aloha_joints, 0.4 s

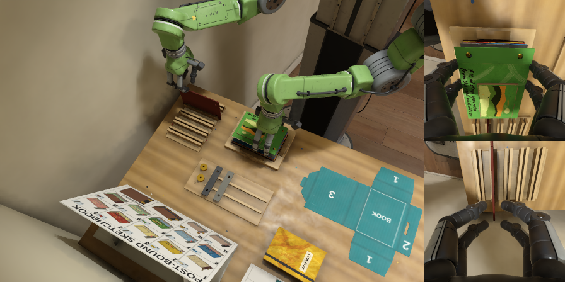R joints 20 -40 82 63 131 133 99, 398 -311 157, 0 0 -100, 98 21 0, 20, tips 19 -18 147, 18 18 146, -18 18 146, -18 -18 146. L joints -38 -18 32 89 133 128 5, 343 -2 60, 2 2 -100, 98 22 2, 102, tips 18 59 147, 18 -59 147, -18 -59 147, -18 59 147. Torso joints 837. Base. Camera 779 252 1014, -28 -36 -89, -66 75 -9
[-0.667, -0.319, 0.555, 1.553, 2.318, 2.235, 0.080, 0.81, 0.018, 0.059, 0.147, 0.018, -0.059, 0.147, -0.018, -0.059, 0.147, -0.018, 0.059, 0.147, 0.342, -0.692, 1.428, 1.094, 2.291, 2.314, 1.733, 0.16, 0.019, -0.018, 0.147, 0.018, 0.018, 0.146, -0.018, 0.018, 0.146, -0.018, -0.018, 0.146, 0.837, 0.000, 0.000, 0.000]

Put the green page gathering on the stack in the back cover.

[-0.668, -0.313, 0.525, 1.548, 2.349, 2.187, 0.112, 0.69, 0.018, 0.043, 0.149, 0.018, -0.033, 0.148, -0.018, -0.032, 0.148, -0.018, 0.031, 0.148, 0.342, -0.692, 1.428, 1.094, 2.291, 2.314, 1.733, 0.16, 0.019, -0.018, 0.147, 0.018, 0.018, 0.146, -0.018, 0.018, 0.147, -0.018, -0.018, 0.146, 0.837, 0.000, 0.000, 0.000]
